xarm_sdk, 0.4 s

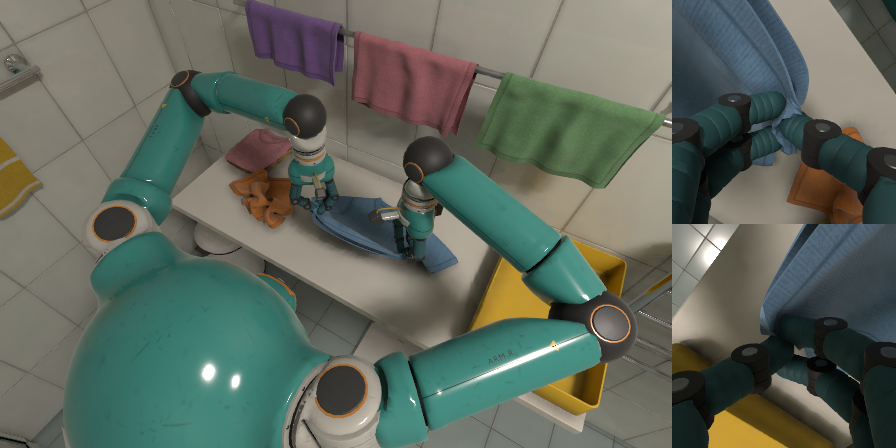R 390 -154 1040, 0 0 -100, 66 75 0, 0, tips 0 -3 141, 12 6 145, -12 1 143. L 374 63 1039, 1 0 -100, -75 66 -1, 0, tips 0 6 142, 12 -7 144, -12 -7 144. Base. Camera -22 -296 1667, 48 37 -79, 59 -81 -2
right.set_servo_cartesian([390.2, -154.4, 1039.6, -179.9, 0.2, 138.7])
right.set_gripper_position(0)
right.move_thumb(0.0, -3.1, 141.3)
right.move_index(11.5, 5.9, 144.5)
right.move_middle(-11.5, 1.1, 142.8)
left.set_servo_cartesian([374.5, 63.3, 1038.7, -179.4, 0.3, -131.1])
left.set_gripper_position(0)
left.move_thumb(0.0, 6.2, 142.3)
left.move_index(11.5, -7.1, 144.2)
left.move_middle(-11.5, -7.0, 144.3)
base.move(0.0, 0.0, 0.0)

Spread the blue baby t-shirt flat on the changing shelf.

right.set_servo_cartesian([387.1, -155.2, 1085.6, -182.3, 2.4, 138.5])
right.move_thumb(0.0, 10.7, 133.2)
right.move_index(11.5, -8.7, 137.4)
right.move_middle(-11.5, -8.6, 137.8)
left.set_servo_cartesian([372.0, 62.7, 1085.5, -176.8, 2.9, -131.1])
left.move_thumb(0.0, -9.6, 133.2)
left.move_index(11.5, 5.9, 138.2)
left.move_middle(-11.5, 5.9, 138.2)
